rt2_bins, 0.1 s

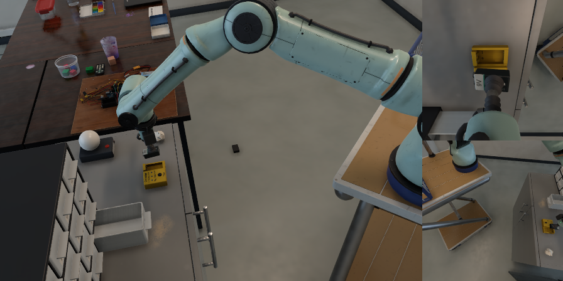R 439 -743 85, 0 -1 -100, -85 53 0, 0. Camera 981 -50 858, -57 -49 -66, -58 81 -9

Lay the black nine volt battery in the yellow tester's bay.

0 128 128 126 127 127 128 255
